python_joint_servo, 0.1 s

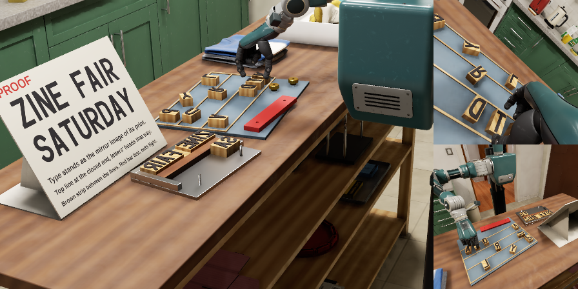R joints 103 85 -115 109 72 -44 25, 507 -365 49, 0 0 -100, 99 13 0, 30, tips 15 15 125, 15 78 125, 6 43 74, -10 41 66, -21 39 59. Torso joints 667. Base. Camera -291 1236 664, 45 -79 -41, -88 -48 -5
arm.servo_j([1.801, 1.476, -2.001, 1.908, 1.259, -0.770, 0.437])
arm.gripper.move(0.030)
arm.move_thumb(0.015, 0.015, 0.125)
arm.move_index(0.015, 0.078, 0.125)
arm.move_middle(0.006, 0.043, 0.074)
arm.move_ring(-0.010, 0.041, 0.066)
arm.move_little(-0.021, 0.039, 0.059)
torso.move(0.667)
base.move(0.000, 0.000, 0.000)

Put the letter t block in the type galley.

arm.servo_j([1.799, 1.475, -2.002, 1.907, 1.257, -0.767, 0.439])
arm.move_thumb(0.015, 0.015, 0.124)
arm.move_ring(-0.010, 0.041, 0.065)
